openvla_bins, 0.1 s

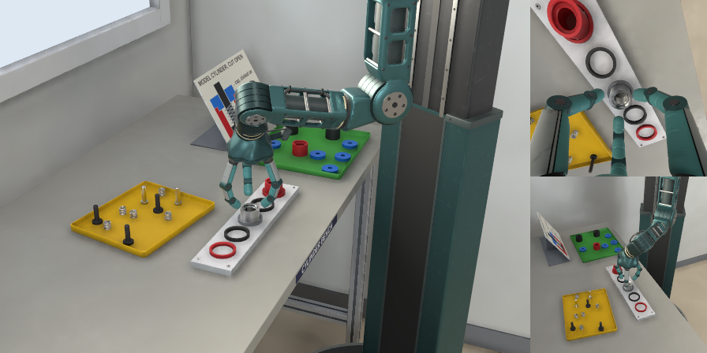R -31 43 1461, -1 90 44, 12 44 -89, 50, tips 0 -33 152, 29 17 152, -28 16 152. Base. Camera 1576, 1 -90 -45

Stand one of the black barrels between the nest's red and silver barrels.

131 119 139 128 128 128 86 128 128 128 128 128 128 128 128 128 128 128 128
